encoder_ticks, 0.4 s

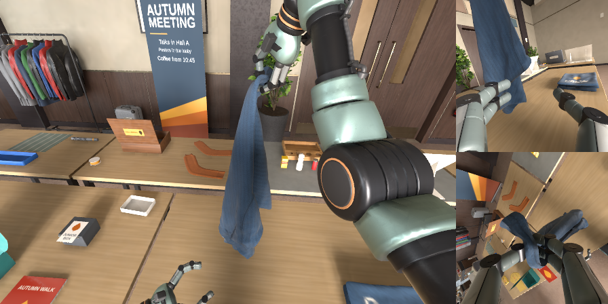R joints 96 -16 48 10 -111 164, 689 -19 1568, 48 28 -83, -64 -54 -55, 0, tips 0 -6 143, 12 8 144, -12 9 145. L joints -8 10 78 117 -62 -40, 479 121 1031, 56 -82 7, -79 -56 -25, 68, tips 0 43 146, 12 -42 147, -12 -42 147. Torso joints 916. Base. Head 6 32. Camera 144 10 1700, 85 8 -53, 10 -100 0
3140,1866,2597,2161,787,3920,0,0,-6,143,12,8,144,-12,9,145,1960,2166,2935,3380,1347,1598,68,0,43,146,12,-42,147,-12,-42,147,916,0,0,2048,2112,2407

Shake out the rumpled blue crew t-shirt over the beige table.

3148,1850,2591,2132,793,3982,0,0,12,132,12,-8,137,-12,-7,137,1966,2136,2906,3379,1346,1723,65,0,41,146,12,-41,147,-12,-40,147,916,0,0,2048,2112,2407
